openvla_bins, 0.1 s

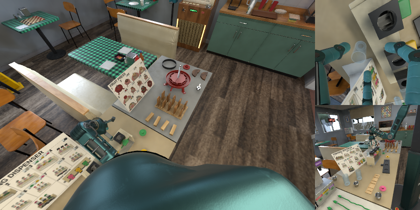R -323 187 741, 1 58 82, 3 82 -58, 75, tips 0 -46 152, 40 23 152, -40 23 152. Base. Head -25 55. Camera 924, 0 -57 -82

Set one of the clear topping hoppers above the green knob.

122 129 130 128 121 118 128 128 126 129 130 129 129 126 129 129 128 128 128 128 128
